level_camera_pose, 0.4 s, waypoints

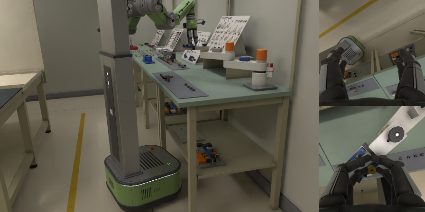R 213 178 1879, 9 100 0, 3 0 -100, 0, tips 18 -8 143, 18 3 141, -18 17 146, -18 -17 146. L -391 204 2209, 0 100 0, 27 0 96, 126, tips 18 74 147, 18 -74 147, -18 -74 147, -18 74 147. Base. Camera 1196, -1 30 95, 100 4 0
R553545720509600500503500400000t500500500i500500500m500500500r500500500 L402551802500600500527500596126t500500500i500500500m500500500r500500500 B500500500

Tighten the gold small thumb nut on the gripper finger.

R552545716506600493423500436000t500506497i500492496m500478490r500523490
